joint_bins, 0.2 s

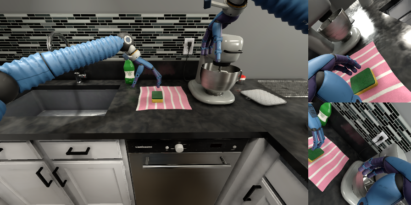R joints 114 50 -70 109 -101 99 -123, 683 -231 1207, 0 0 -100, 100 0 0, 116, tips 15 -27 139, 23 111 142, 6 111 142, -11 111 137. L joints 106 30 -86 80 117 -72 -29, 811 35 1023, -11 3 -99, -16 99 5, 116, tips 15 27 139, 23 -111 142, 6 -111 142, -11 -112 137. Torso joints 249. Camera 151 -3 1313, 86 -1 -52, -1 -100 0

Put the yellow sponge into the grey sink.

129 127 129 127 128 129 128 255 128 128 128 128 128 128 128 128 128 128 128 128 140 116 107 116 148 140 102 255 128 128 128 128 128 128 128 128 128 128 128 128 126
